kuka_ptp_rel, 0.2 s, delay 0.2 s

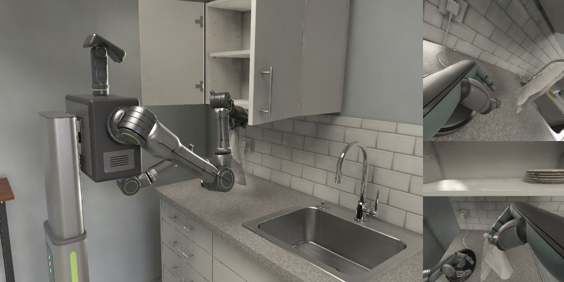R joints 51 7 125 19 -111 54, 666 -80 1281, 27 57 -77, 96 -21 18, 0, tips 15 47 148, 19 64 149, 8 53 80, -12 49 72, -26 48 65. L joints 22 6 95 56 -60 30, 686 52 1007, 0 -93 -38, -100 0 0, 10, tips 18 -36 148, 18 -75 149, 7 -52 88, -12 -48 79, -25 -47 71. Torso joints 831. Camera -367 -1329 1530, 57 80 -20, 81 -58 0

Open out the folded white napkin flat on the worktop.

R: PTP_REL {A1 0.10, A2 -1.40, A3 -0.55, A4 -3.85, A5 0.16, A6 0.10}
R: SET_middle({middle_x 0.0, middle_y 0.0, middle_z -1.1})
R: SET_ring({ring_x 0.1, ring_y 1.1, ring_z -1.0})
L: GRIP(10.2)
